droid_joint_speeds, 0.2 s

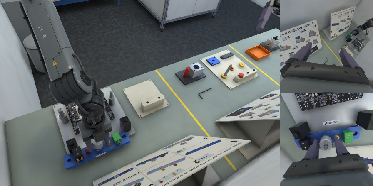R joints 2 47 -26 65 -42 -31 71, 347 -512 930, 10 -9 -99, 17 98 -7, 52. L joints 19 35 -23 104 -66 -18 -126, 495 107 1238, 32 -68 -66, -84 -53 15, 94. Torso joints 772. Base. Camera 618 -595 1563, -45 43 -79, 62 78 7

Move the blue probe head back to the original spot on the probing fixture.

[-0.15, 0.15, 0.12, 0.34, -0.16, -0.09, 0.22, 0.41, 0.00, 0.00, 0.00, 0.00, 0.00, 0.00, 0.00, 0.00, 0.000, 0.000, 0.000, 0.00]
